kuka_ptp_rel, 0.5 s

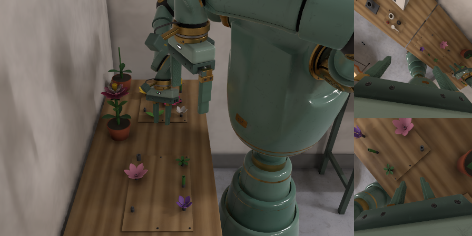R joints 69 72 -103 131 -141 58 17, 321 -238 122, 16 28 -95, 59 -79 -14, 37. L joints 137 37 -111 98 160 -112 93, 436 180 487, 0 0 -100, 0 -100 0, 110. Torso joints 384. Base. Camera 736 739 858, -36 -74 -56, -90 43 1

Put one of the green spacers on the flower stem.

R: PTP_REL {A1 1.31, A2 -17.83, A3 -2.32, A4 -4.62, A5 -3.61, A6 1.08, A7 -7.24}
R: GRIP(31.1)
L: PTP_REL {A1 0.09, A2 -0.01, A3 0.00, A4 -0.07, A5 0.11, A6 -0.09, A7 0.00}
